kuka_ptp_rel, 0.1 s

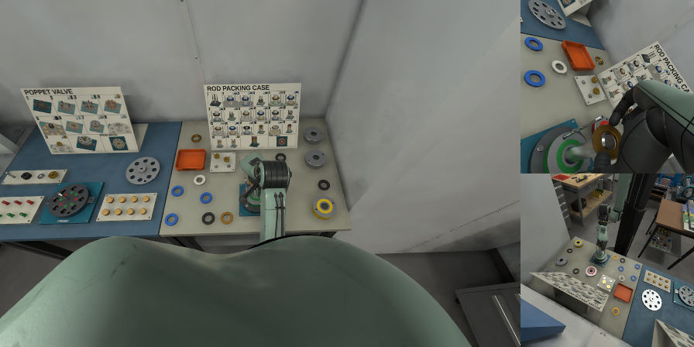R joints -34 -1 128 13 -90 -31, 420 289 171, 16 -5 -99, 40 91 2, 27, tips 22 24 130, 23 88 131, 8 54 76, -13 51 68. Torso joints 764. Base. Head 34 58. Camera 87 39 880, 44 30 -85, 56 -83 0

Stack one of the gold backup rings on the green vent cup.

PTP_REL {A1 1.76, A2 0.84, A3 -1.22, A4 2.84, A5 -1.12, A6 0.22}
GRIP(12.6)
